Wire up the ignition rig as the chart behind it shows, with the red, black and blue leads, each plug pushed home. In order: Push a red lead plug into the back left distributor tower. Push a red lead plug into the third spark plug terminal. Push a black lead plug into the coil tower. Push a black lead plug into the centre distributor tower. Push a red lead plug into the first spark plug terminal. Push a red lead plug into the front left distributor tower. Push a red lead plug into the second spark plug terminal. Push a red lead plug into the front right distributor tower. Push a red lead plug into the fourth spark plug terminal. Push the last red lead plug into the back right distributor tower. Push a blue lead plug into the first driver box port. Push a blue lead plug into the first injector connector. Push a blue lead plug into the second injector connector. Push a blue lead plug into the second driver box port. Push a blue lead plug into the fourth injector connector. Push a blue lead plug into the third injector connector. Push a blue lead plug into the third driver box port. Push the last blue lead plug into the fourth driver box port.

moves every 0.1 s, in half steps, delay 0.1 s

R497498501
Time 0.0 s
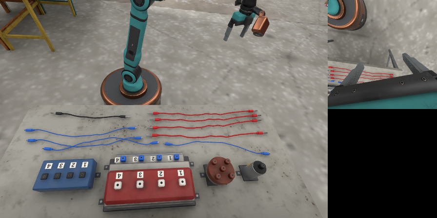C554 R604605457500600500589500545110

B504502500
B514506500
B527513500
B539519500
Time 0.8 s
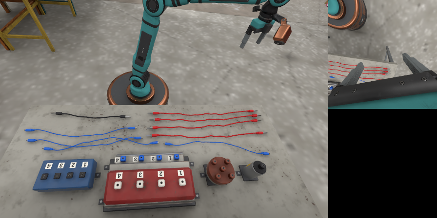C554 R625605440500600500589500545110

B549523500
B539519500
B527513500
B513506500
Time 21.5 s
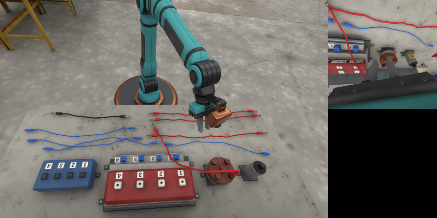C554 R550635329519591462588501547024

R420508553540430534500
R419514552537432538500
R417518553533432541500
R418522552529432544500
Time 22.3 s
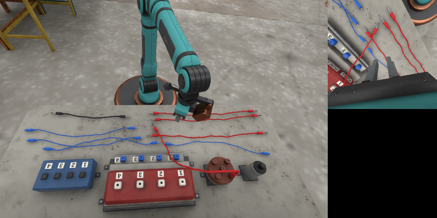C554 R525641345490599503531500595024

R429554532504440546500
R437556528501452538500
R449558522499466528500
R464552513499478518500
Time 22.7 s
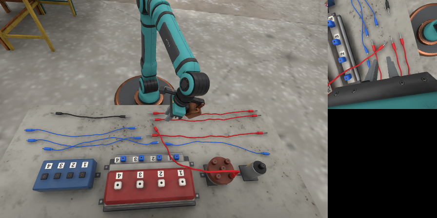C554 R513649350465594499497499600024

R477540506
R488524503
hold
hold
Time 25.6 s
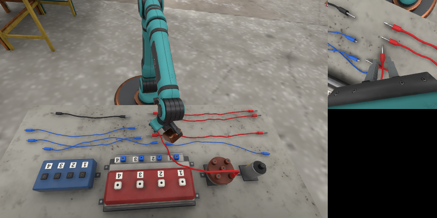C554 R504669348482596522578500563024

R495540504495528496500
R495536504
R497526505
hold
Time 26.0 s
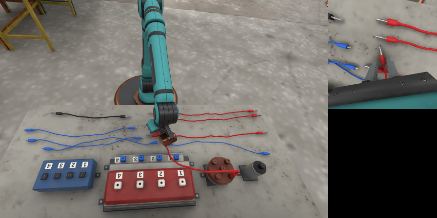C554 R503675348487597522587500550024

hold
hold
hold
R499498502500500500476
hold
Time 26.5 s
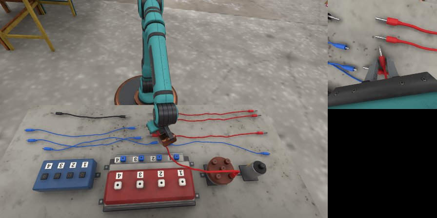C554 R503677348487597522587500550024

hold
hold
hold
hold
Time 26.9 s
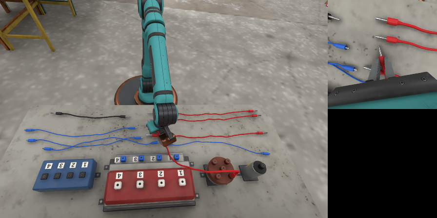C554 R503677348487597522587500550014

R502480501
R502458501
R499426497495500497500
R496402491488502493500
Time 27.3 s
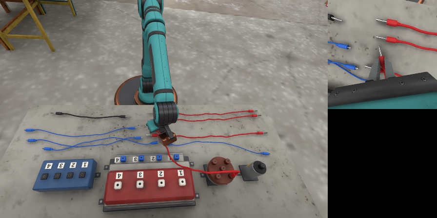C554 R503673348487597522587500550014

R491382479472504484500
R487370467456508477500
R480368450442510469500
R474372435434510466500
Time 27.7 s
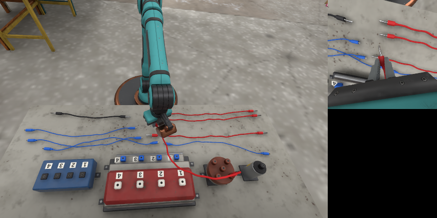C554 R501655344496600507588500547014

R469384418432510466500
R466396404429512468500
R466412389428512469500
R467426378426512469500
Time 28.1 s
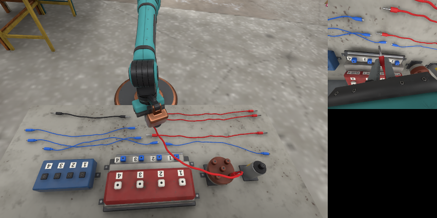C554 R497637331514594470591500542014

R467446366426512470500
R468462359426512470500
R472480366431512473500
R476492378438510477500
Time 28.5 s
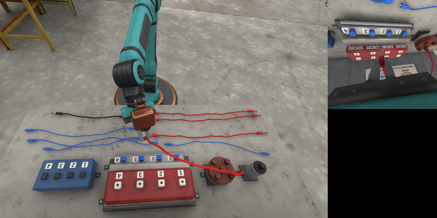C554 R492629309526572436593499537014

R483504390445510483500
R488512397452510486500
R495518402460510487500
R499524413474508491500
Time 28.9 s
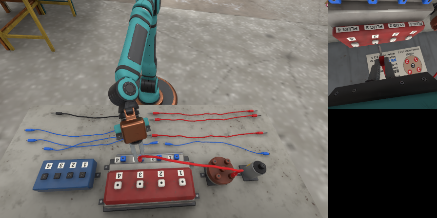C554 R490629291529547417594500533014

R505526424485504495500
R506520443492502498500
R508512463
R505504483
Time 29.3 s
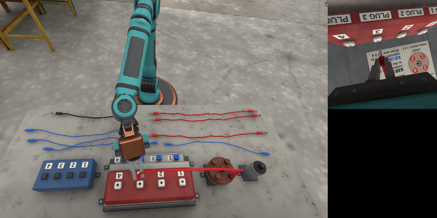C554 R490633279528539412595500530014

hold
hold
hold
R501498503
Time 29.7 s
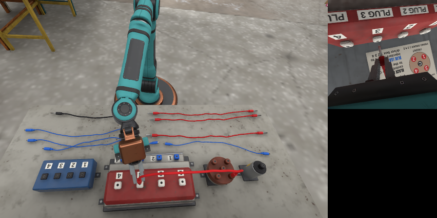C554 R491633277528538412595500530014

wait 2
R501500504
R499504504501500503500
R499506504
R499508504503500503500
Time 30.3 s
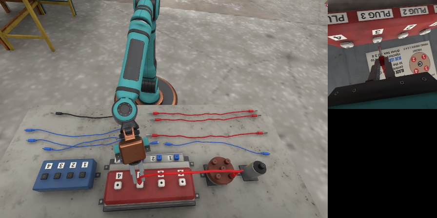C554 R491634277528538412595500530014

R501510504
R501510504
R501512503
R499512502
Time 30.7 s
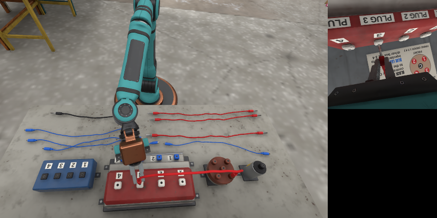C554 R490636277527540413595501530014

R499512502
R501512504
R501512503
R499512502
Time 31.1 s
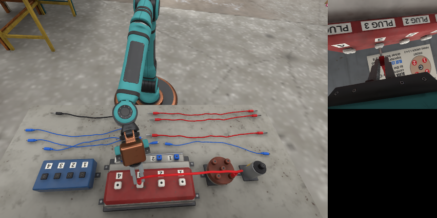C554 R490638277528540413595501530014

R499512502
R499514502
R499516502
R499516502
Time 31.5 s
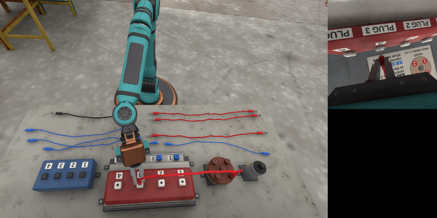C554 R490640277528540413595500530014

R499516502
R501518503
R502522501
R500524500
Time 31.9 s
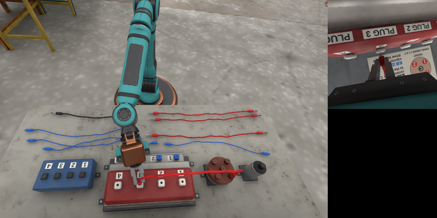C554 R490642278528539412595501530014

R500522500
R500520500
hold
R500512500
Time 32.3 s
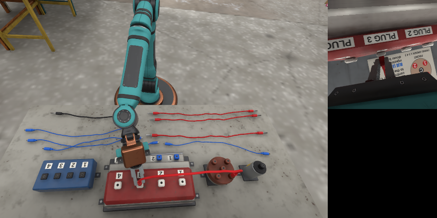C554 R490644278528539412595501530014

R499498502500500500500
hold
hold
hold
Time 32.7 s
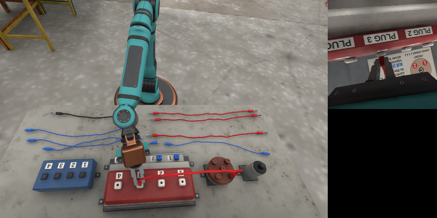C554 R490644278528539412595501530014

hold
hold
R501500503
hold
R501502503
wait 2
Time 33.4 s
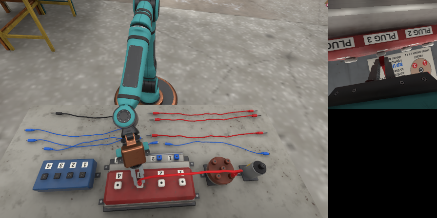C554 R490644278528539412595501530014

hold
R501496503
hold
hold
hold
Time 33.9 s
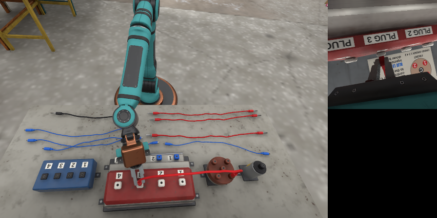C554 R490644278528539412595501530014

R501496503500500500515
R501496503498500499510
hold
hold
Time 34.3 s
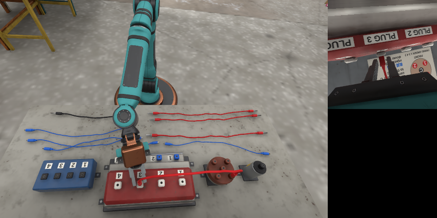C554 R490644278528539412595501530024

R498496508500500500500
R495492522
R488482544
R481468572
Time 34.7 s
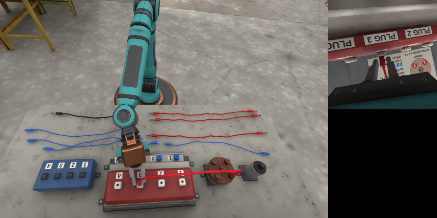C554 R490644278528538412595501530024

R471458598502500501500
R462452618508500502500
R459458621515500505500
R463474604527500509500
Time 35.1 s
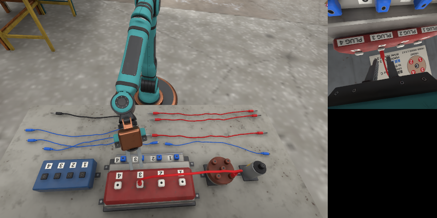C554 R486638292528539412595500530024

R471492579536500512500
R475502559542500513500
R473506558549500516500
R466506565559500519500
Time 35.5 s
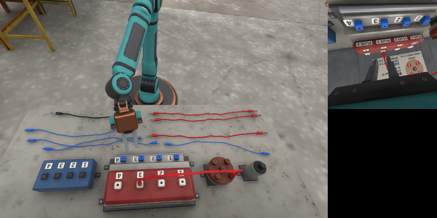C554 R481636306526554420595500531024

R460510575570502523500
R456514580578504526500
R458514581580512525500
R462514576577528521500
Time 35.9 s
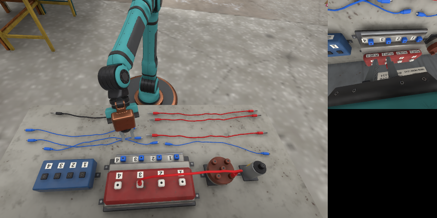C554 R475638317518581444595500531024

R467512571572542516500
R470514564566554510500
R474512560562562505500
R475514555561564499500
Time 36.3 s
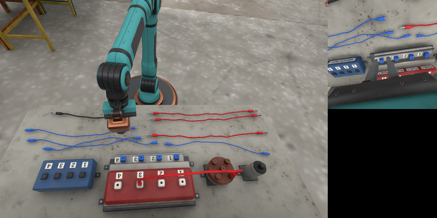C554 R469640328503598479599500512024

R478512553558566494500
R477514553557564489500
R480516554554566484500
R477518555552566479500
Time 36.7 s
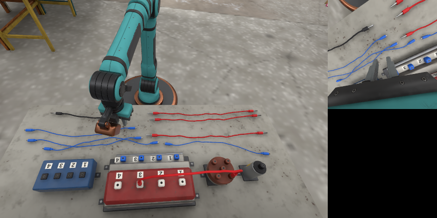C554 R465642337503599510597500476024

R477518557543570479500
R477520559532574479500
R476522562519580484500
R473526565510582490500
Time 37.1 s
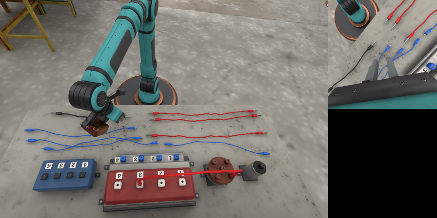C554 R461646346522593530580500441024

R472528567504584496500
R474532565501584498500
R477534559500582500500
R480538553500576500500
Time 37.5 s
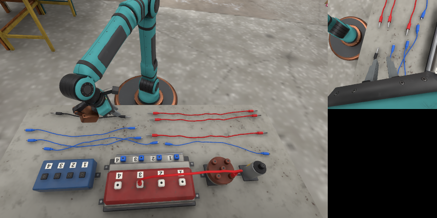C554 R456651356538591519545500411024

R482540544499564502500
R487542538500548502500
R492540529500532502500
R498532520500518500500
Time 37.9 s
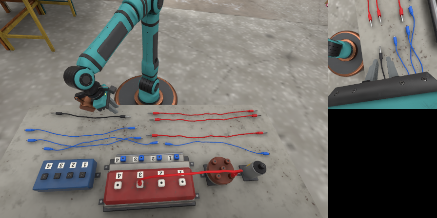C554 R453657364542591504508501400024

R502522510
hold
hold
hold
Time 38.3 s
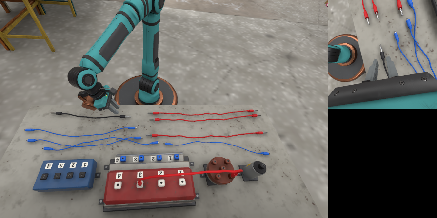C554 R453662366543590501500501400024

hold
hold
R504512504
R508528504498502502500
R514548504
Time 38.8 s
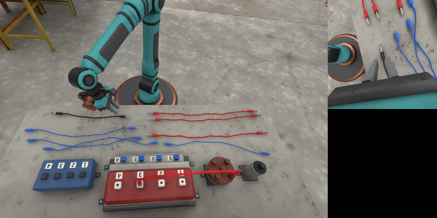C554 R453663366542591501500501400024

R520560504
R518560504
R516552504
R510536504
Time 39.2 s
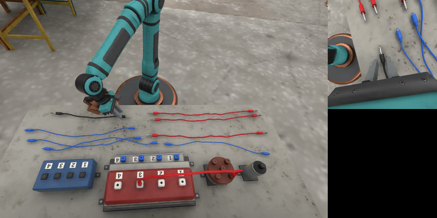C554 R456673366542591500499500400024

R508522504
R504510504
hold
hold
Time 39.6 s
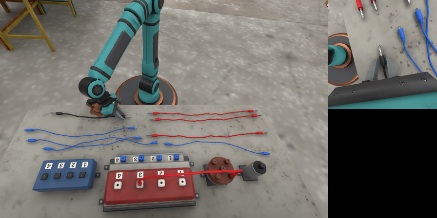C554 R457677366542591500499500400024

hold
R500498502500500500476
hold
hold
hold
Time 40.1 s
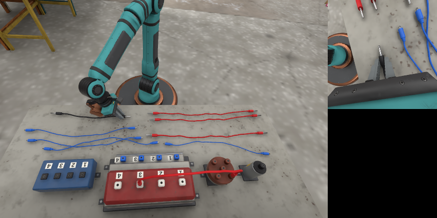C554 R457677366542591500499500400014

R502494502
R504480500
R510460500
R530436498500498502500
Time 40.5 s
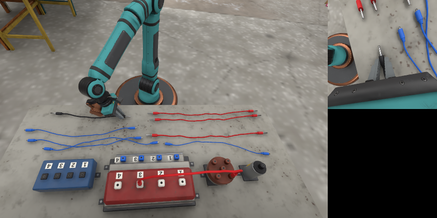C554 R457676366542591500499500400014

R552418496500496504500
R584414490498490510500
R608418484498482518500
R626430480498472526500
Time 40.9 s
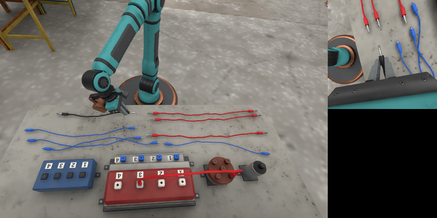C554 R466664365538592501502500400014

R633438479497466532500
R634448479493462536500
R634454481491460535500
R634462480487458536500
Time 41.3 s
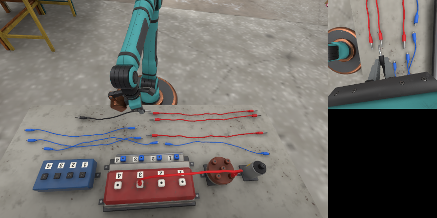C554 R487654361520598505521500402014

R633468479487458536500
R637472477483458536500
R639472477482456536500
R641474477478456536500
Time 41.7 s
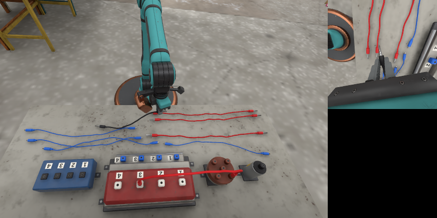C554 R508649357498600500543500410014

R643474477475454535500
R645476475473456533500
R649476471471454531500
R650480468469454529500
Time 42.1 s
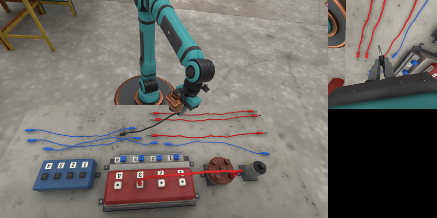C554 R531645353480597484564500423014

R651480465466454529500
R650480464464454527500
R650480459461454526500
R648480452460452523500
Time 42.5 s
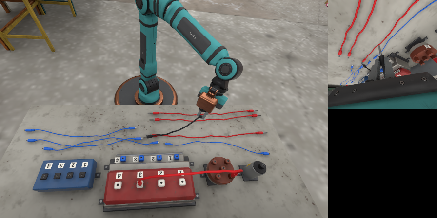C554 R556642347472588461581500442014

R646480445458452521500
R642478438457450518500
R640478431456450515500
R636476420453450513500
